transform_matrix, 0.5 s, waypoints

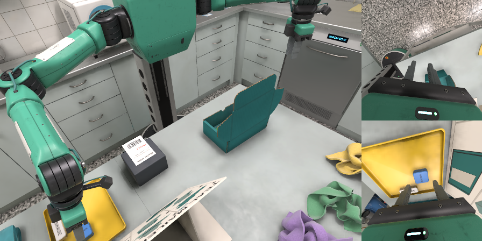R 634 -629 63, 2 -27 -96, 100 6 0, 60. L 578 300 222, 0 0 -100, 86 -50 0, 32. Camera 997 -460 625, -64 35 -68, 55 83 -10
right matrix: -0.059 0.998 0.016 0.634 0.960 0.061 -0.273 -0.629 -0.274 -0.001 -0.962 0.063; gripper: 0.060
left matrix: 0.502 0.865 -0.002 0.578 0.865 -0.502 0.001 0.300 0.000 -0.002 -1.000 0.222; gripper: 0.032

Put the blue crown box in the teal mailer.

right matrix: -0.058 0.998 0.017 0.636 0.959 0.061 -0.275 -0.626 -0.276 0.000 -0.961 0.022; gripper: 0.057
left matrix: 0.502 0.865 -0.002 0.578 0.865 -0.502 0.000 0.300 -0.001 -0.002 -1.000 0.222
